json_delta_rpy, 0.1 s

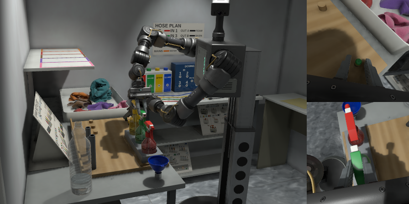R 461 193 218, -13 48 -87, 97 26 0, 21. L 546 -209 54, 60 -38 -71, -54 -84 0, 31. Base. Camera 511 1618 695, -7 -96 -29, -100 7 2

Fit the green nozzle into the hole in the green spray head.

{"right": {"grip": 0.00}, "left": {"position": {"x": 0.5, "y": -0.4, "z": -1.2}, "rotation": {"roll": 0.7, "pitch": 0.3, "yaw": 0.1}, "grip": 0.31}}
